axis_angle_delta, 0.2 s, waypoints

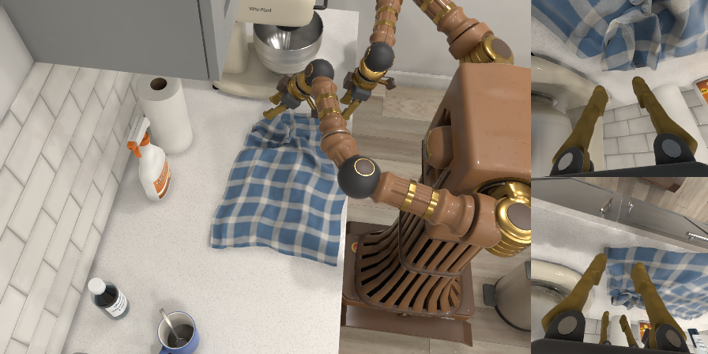R 377 -161 66, 25 0 -97, 0 100 0, 41. L 582 -122 79, 55 -10 -83, 18 98 0, 41. Camera 487 723 1118, 7 -51 -86, -99 -14 0

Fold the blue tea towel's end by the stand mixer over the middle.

right position: 0.0 0.0 0.0
left position: 0.3 -0.4 -1.9; rotation: 0.00 0.00 1.00 3.5; gripper: 3.5
